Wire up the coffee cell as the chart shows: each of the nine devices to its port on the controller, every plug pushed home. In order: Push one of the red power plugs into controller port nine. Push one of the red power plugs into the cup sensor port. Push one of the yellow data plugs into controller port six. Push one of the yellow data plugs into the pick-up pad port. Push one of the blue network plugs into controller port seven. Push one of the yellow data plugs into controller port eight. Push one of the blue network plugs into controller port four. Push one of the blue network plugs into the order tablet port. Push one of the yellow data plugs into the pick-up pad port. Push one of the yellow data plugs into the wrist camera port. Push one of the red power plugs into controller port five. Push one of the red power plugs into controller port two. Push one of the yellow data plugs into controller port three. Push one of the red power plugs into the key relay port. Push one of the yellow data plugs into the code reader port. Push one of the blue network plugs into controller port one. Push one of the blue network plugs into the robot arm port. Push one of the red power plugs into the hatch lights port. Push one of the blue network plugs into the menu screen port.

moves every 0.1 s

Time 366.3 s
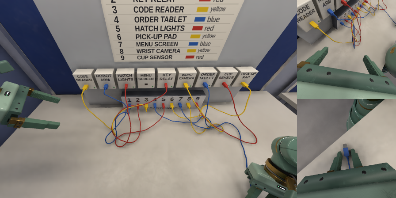C544 R587623255479588458410499544026e641535235 L429572310556576532549500413110e364539229 E497544

hold
hold
R500500500
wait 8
R499498501
R498495503
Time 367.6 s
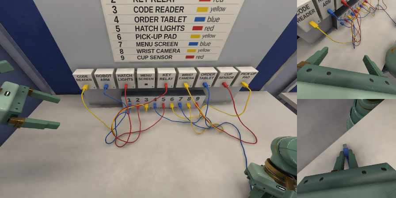C544 R587622255479588458410499544014e641535235 L429572310556576532549500413110e364539229 E497544

R497491505
R496487508
R492484511500501500500
R488484514499502500500
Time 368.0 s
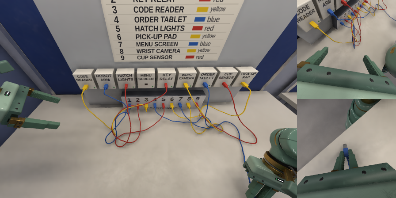C544 R584617259479588458411499545014e641536235 L429572310556576532549500413110e364539229 E497544

R482487518499503501500
R477490521500503501500
R473492523500503500500
R472492524500504500500
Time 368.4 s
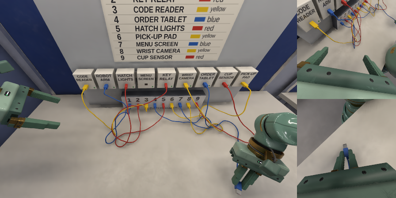C544 R574612268476588459413499549014e640545244 L429572310556576532549500413110e364539229 E497544

R471492524500506500500
R470492523500508500500
R470492521500510500500
R471492519501512501500
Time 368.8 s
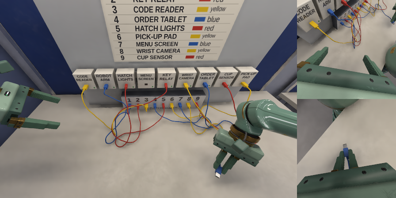C544 R562609278472588462420500560014e636556256 L429572310556576532549500413110e364539229 E497544

R472492517501515501500
R471491515500518501500
R472491514500518500500e492504516
R473491514501518500500
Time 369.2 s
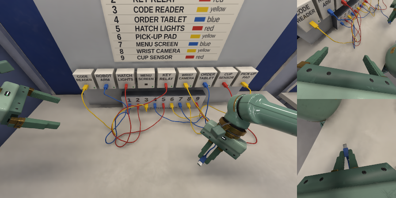C544 R549605285463588471437500578014e632559263 L429572310556576532549500413110e364539229 E497544

R473491515501518500500
R473491514500518501500
R474491514500518501500
R476490514500518501500
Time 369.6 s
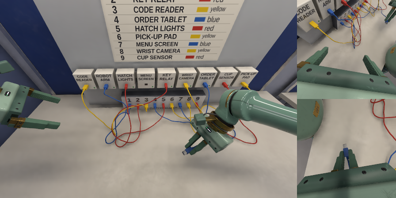C544 R538602291456588482460499592014e628562270 L429572310556576532549500413110e364539229 E497544

R478490513501518500500
R479490513501518500500
R481489513500518501500
R482489513500518501500
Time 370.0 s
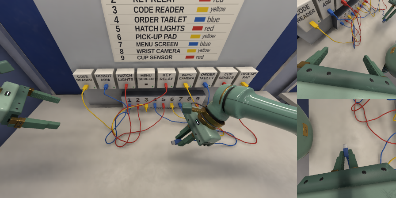C544 R529597297453588494486499599014e623562277 L429572310556576532549500413110e364539229 E497544

R483489513501518500500
R483489512500518500500
R483489512500518500500
R483489513500518500500
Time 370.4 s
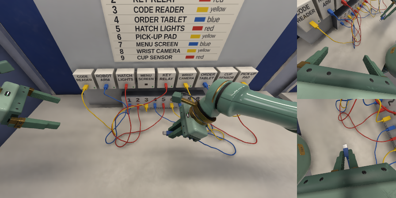C544 R522593302453588507513499599014e618561284 L429572310556576532549500413110e364539229 E497544

R483490512500518500500
R484490512501518501500
R485489512501518501500
R486489512500518500500
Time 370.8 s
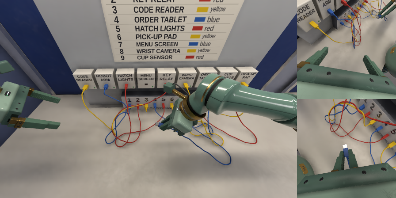C544 R515589308456588520539499592014e610559291 L429572310556576532549500413110e364539229 E497544

R488490513500518500500
R489491514500518500500
R491492514500518500500
R493493514500518500500
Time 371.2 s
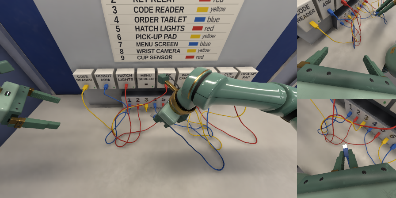C544 R511585314463588530562499579014e603554298 L429572310556576532549500413110e364539229 E497544

R493492514501518500500
R493492514501518500500
R493492513500518500500
R494492512500518500500
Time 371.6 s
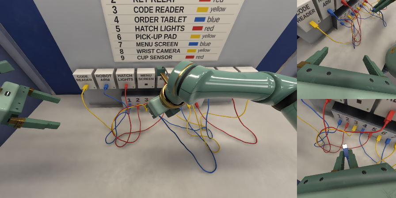C544 R508582320473588539581499559014e595547303 L429572310556576532549500413110e364539229 E497544

R495493511500516500500e483489508
R495494509500513500500
R497496507500509500500
R499497504501505500500
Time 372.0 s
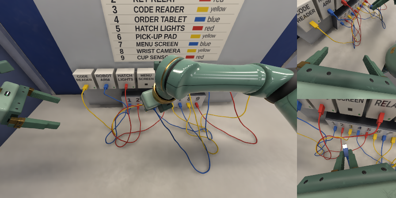C544 R506580324480588543590499545014e589543305 L429572310556576532549500413110e364539229 E497544

R500498501501503500500
hold
hold
hold
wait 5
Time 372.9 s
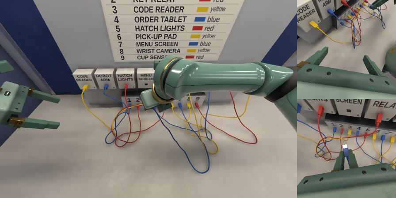C544 R506580324481588544590498543014e588542306 L429572310556576532549500413110e364539229 E497544

R499499502500501500500
R499499505499504500500
R498499509499507500500
R496499514500511501500
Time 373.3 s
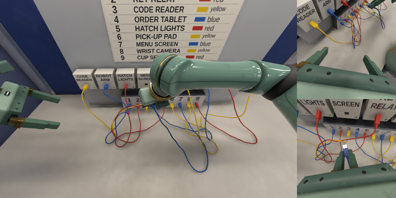C544 R505580327484588545593499536014e587541306 L429572310556576532549500413110e364539229 E497544

R495498518500514501500
R494497520500515500500
R494497521500516500500
R494498520500515500500
